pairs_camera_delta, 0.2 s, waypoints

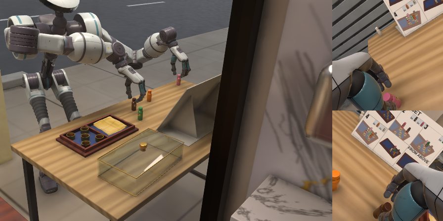R -164 -71 1804, -7 90 43, 87 27 -42, 36, tips 21 30 153, 30 86 155, 6 86 154. L 79 -233 2173, -7 90 43, -82 -30 49, 35, tips 21 -31 153, 30 -86 155, 6 -87 155. Camera 803, 7 -90 -43

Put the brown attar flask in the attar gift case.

R: position x=-1 y=+4 z=+3 grip=+1 thumb thumb_x=+0 thumb_y=-1 thumb_z=+0 index index_x=+0 index_y=+0 index_z=+0 middle middle_x=+0 middle_y=-1 middle_z=+0 | L: position x=-1 y=+8 z=+3 rotation rx=-0.1 ry=+0.0 rz=-0.1 grip=+1 thumb thumb_x=+0 thumb_y=+1 thumb_z=+0 index index_x=+0 index_y=+0 index_z=+0 middle middle_x=+0 middle_y=+0 middle_z=+0
